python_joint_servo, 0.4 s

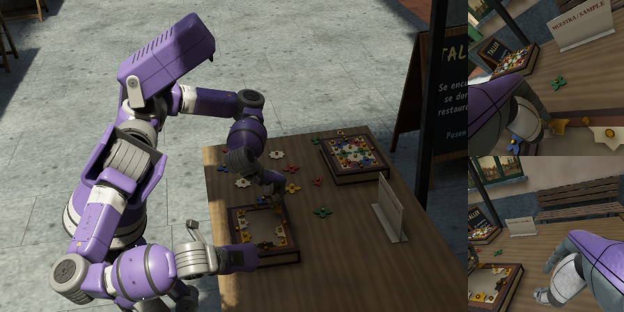R joints 162 125 -128 116 -70 70 -171, 336 -347 212, -5 71 -71, 100 7 0, 15, tips 15 26 124, 15 68 125, 6 44 74, -10 40 66. L joints 95 18 -96 116 45 -114 133, 417 26 94, 1 0 -100, -78 -62 0, 0, tips 15 -37 124, 16 -59 125, 7 -44 63, -10 -43 56. Torso joints 470. Base. Camera 438 -1413 1135, -8 85 -51, 100 4 -9
right.servo_j([2.834, 2.182, -2.236, 2.028, -1.214, 1.224, -2.993])
right.gripper.move(0.015)
right.move_thumb(0.015, 0.026, 0.124)
right.move_index(0.015, 0.068, 0.125)
right.move_middle(0.006, 0.044, 0.074)
right.move_ring(-0.010, 0.040, 0.066)
left.servo_j([1.664, 0.315, -1.675, 2.029, 0.788, -1.986, 2.319])
left.gripper.move(0.000)
left.move_thumb(0.015, -0.037, 0.124)
left.move_index(0.016, -0.059, 0.125)
left.move_middle(0.007, -0.044, 0.063)
left.move_ring(-0.010, -0.043, 0.056)
torso.move(0.470)
base.move(0.000, 0.000, 0.000)

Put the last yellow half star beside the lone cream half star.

right.servo_j([2.833, 2.184, -2.241, 2.026, -1.216, 1.222, -2.996])
right.gripper.move(0.014)
right.move_ring(-0.010, 0.040, 0.065)
left.servo_j([1.704, 0.219, -1.771, 1.927, 0.851, -1.924, 2.424])
left.move_thumb(0.016, -0.045, 0.122)
left.move_index(0.017, -0.051, 0.122)
left.move_middle(0.007, -0.044, 0.064)
torso.move(0.472)
